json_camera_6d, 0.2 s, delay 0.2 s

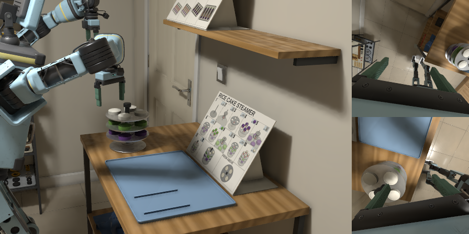R -263 -68 1676, -2 95 32, -64 23 -73, 110. L -417 -368 2078, -2 95 32, 48 29 -83, 110. Base. Camera 725, 2 -95 -32
{"right": {"position": [-0.263, -0.068, 1.676], "rotation": [0.766, 0.218, -0.605, -0.643, 0.229, -0.731], "gripper": 0.110}, "left": {"position": [-0.417, -0.368, 2.078], "rotation": [0.877, -0.134, 0.462, 0.480, 0.287, -0.829], "gripper": 0.110}, "base": [0.000, 0.000, 0.000]}

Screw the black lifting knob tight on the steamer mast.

{"right": {"position": [-0.278, -0.056, 1.645], "rotation": [0.842, 0.187, -0.506, -0.539, 0.253, -0.803], "gripper": 0.110}, "left": {"position": [-0.417, -0.367, 2.079], "rotation": [0.877, -0.133, 0.462, 0.480, 0.288, -0.828], "gripper": 0.110}, "base": [0.000, 0.000, 0.000]}
